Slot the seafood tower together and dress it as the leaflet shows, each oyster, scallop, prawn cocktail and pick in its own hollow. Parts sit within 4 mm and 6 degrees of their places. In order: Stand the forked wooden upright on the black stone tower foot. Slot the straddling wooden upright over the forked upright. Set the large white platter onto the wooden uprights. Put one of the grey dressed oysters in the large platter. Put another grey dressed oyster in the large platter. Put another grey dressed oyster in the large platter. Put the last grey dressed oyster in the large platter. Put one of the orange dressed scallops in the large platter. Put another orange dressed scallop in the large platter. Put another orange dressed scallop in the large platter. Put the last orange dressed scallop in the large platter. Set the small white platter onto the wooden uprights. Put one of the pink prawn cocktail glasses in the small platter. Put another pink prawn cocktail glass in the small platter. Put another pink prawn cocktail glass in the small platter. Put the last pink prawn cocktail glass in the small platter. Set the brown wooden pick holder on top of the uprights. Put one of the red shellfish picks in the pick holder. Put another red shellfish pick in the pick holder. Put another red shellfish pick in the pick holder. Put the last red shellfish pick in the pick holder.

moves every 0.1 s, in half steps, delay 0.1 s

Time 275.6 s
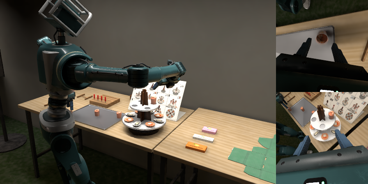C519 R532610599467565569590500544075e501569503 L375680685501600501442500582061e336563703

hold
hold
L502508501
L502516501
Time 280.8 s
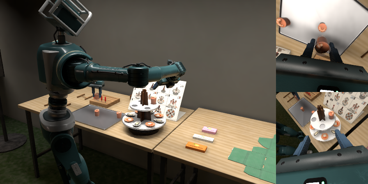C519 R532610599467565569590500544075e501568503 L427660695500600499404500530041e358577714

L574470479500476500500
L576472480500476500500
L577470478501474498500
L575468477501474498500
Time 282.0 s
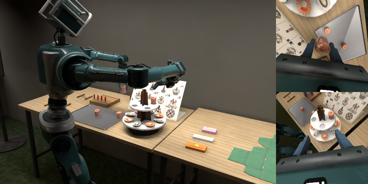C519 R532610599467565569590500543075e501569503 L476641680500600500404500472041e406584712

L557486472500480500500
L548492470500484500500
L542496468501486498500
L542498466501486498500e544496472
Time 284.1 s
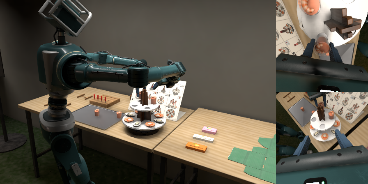C519 R532610599467565569590500544075e501569503 L506646658500600500417500444041e438587690

L500510497
hold
L500500500
hold
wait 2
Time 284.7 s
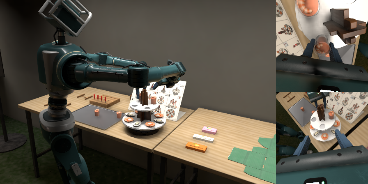C519 R532610599467565569590500544075e501569503 L506648658500600500417500444041e438589689

L500502500
L500506503
L500508503
L500506500
hold
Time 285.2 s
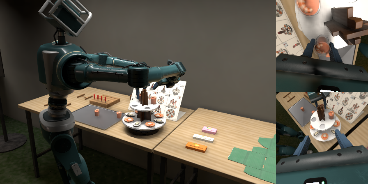C519 R532610599467565569590500544075e501569503 L506649658500600500417500444041e438589689

hold
L500500500
hold
L500500500500498500516
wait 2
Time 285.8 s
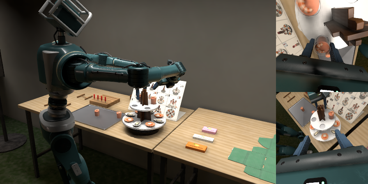C519 R532610599467565569590500544075e501569503 L506650658500600500417500444049e438589689

hold
hold
hold
L500484500
L499466502e500478507
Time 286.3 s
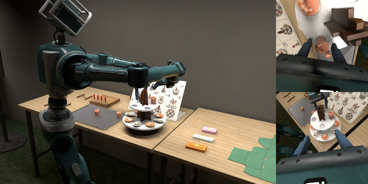C519 R532610599467565569590500544075e501569503 L506649658500600500417500444057e438589689

L497450505
L487444511500498500504
L465456525500488500500
L442478540500474500500
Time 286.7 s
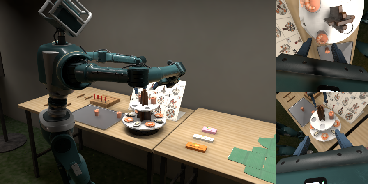C519 R532610599467565569590500544075e501569503 L504639660501600500418501442061e437584692

L428496550500466500500
L421508552500464500500
L426524546500464500500e428506547
L436536538500464500500
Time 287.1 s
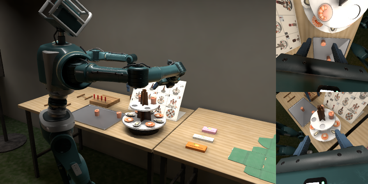C519 R532610599467565569590500544075e501569503 L488639670502600500435501424061e423585704

L448548529499466502500
L454558524499464502500
L457564519500464500500
L458566514500464500500
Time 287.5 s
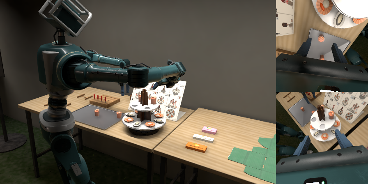C519 R532610599467565569590500544075e501569503 L477650676501600500458501409061e411588710

L459570513499464502500
L465572512499466502500
L473570510500476500500
L479566509500486500500e484518498
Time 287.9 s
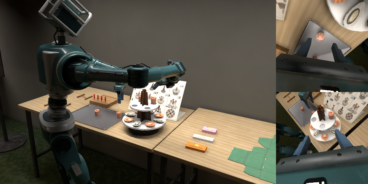C519 R532610599467565569590500544075e501569503 L469665679500600500483500401061e403594711

L485560504500490500500
L490554500500492500500
L494542498500494500500
L497528500501496498500
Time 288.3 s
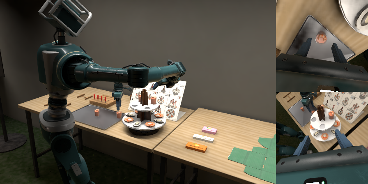C519 R532610599467565569590500544075e501569503 L466678680500600500490500400061e401599710

L499514502
hold
hold
hold
L502506501
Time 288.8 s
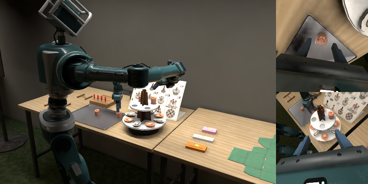C519 R532610599467565569590500544075e501569503 L466680680501600501491501400061e401601709

L503514502499500502500
L502522501
L500524500
L499524502
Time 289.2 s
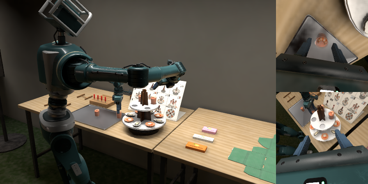C519 R532610599467565569590500544075e501569503 L466684680500600500491500400061e402602708

L498524503
L499526502
L502526501499500502500
L503520500
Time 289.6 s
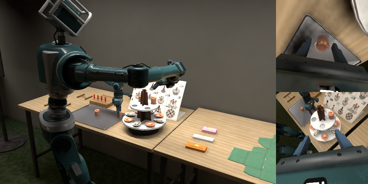C519 R532610599467565569590500544075e501569503 L466689681500600500491500400061e402604707

L500510500
L500504500
hold
hold
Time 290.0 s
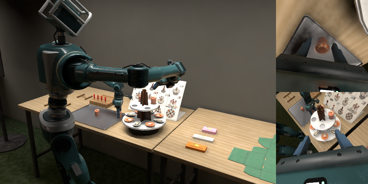C519 R532610599467565569590500544075e501569503 L466691680499600500491500400061e403606706

hold
L500500500500500500497
hold
L500500500500500500497
L500500500500500500497
L500500500500500500497
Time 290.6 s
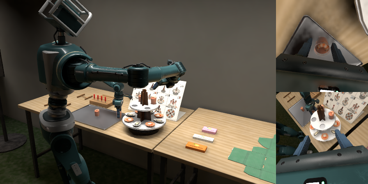C519 R532610599467565569590500544075e501569503 L466691680499600500491500400057e403606706

L500500500500500500497
L500500500500500500497
L500500500500500500497
L500500500500500500497
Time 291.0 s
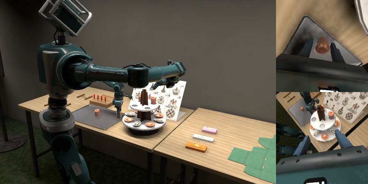C519 R532610599467565569590500544075e501569503 L466692680499600500491500400051e403606706

L500500500500500500497
L500500500500500500497
L500500500500500500497
L500500500500500500497
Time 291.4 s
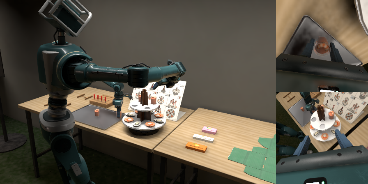C519 R532610599467565569590500544075e501569503 L466692680499600500491500400045e403606706

L500500500500500500497
L500500500500500500497
hold
hold
L500500500500500500497
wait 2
L500480500
L498456499
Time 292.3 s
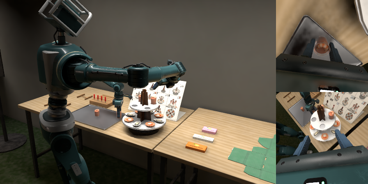C519 R532610599467565569590500544075e501569503 L466692680499600500491500400041e403606706

L497436498e490468517
L496428495
L497422493
L498422489
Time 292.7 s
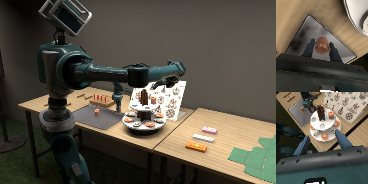C519 R532609599467565569590500544075e501569503 L465679680500600500491500400041e401600709

L502426484500494500500
L507430476500486500500
L510440473500476500500
L513448468500468500500e524484497
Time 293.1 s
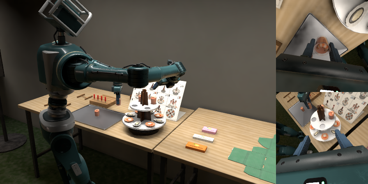C519 R532610599467565569590500544075e501569503 L466663676500600500496500400041e401595711

L512452462500464500500
L513452458500464500500
L514452453500466500500
L516452453500466500500
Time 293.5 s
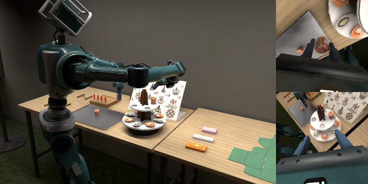C519 R532610599467565569590500544075e501569503 L468652668500600500522500402041e406592710

L516456453499464502500
L518464457499464502500
L524472453500466500500
L531476446500468500500
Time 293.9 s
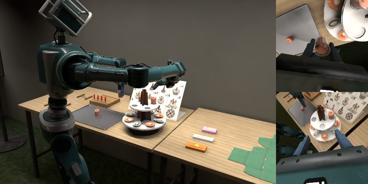C519 R532610599467565569590500544075e501569503 L472643658500600500547500412041e415591707

L539480442500472500500
L546486442500474500500e561496460
L549492441501474498500
L550496440500476497500
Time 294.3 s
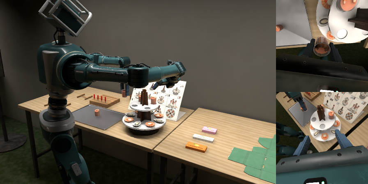C519 R532610599467565569590500543075e501569503 L480638646499600500565500424041e427591699

L551500435498476499500
L551502435500476500500
L553500442500476500500
L555500453500476500500
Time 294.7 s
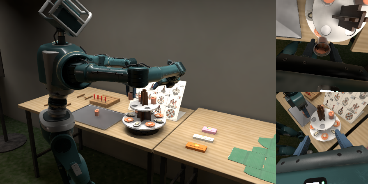C519 R532610599467565569590500544075e501569503 L491638632500600500578500438041e440592687

L554502469500480497500
L551504480500486497500
L553504488500488500500
L552504495500490500500
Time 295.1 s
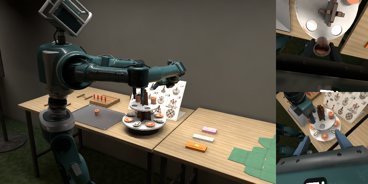C519 R532610599467565569590500544075e501569503 L503639625500600500587500450041e447592675

L546510501500492497500e516488470
L537514507500494497500
L526516511
L517518510
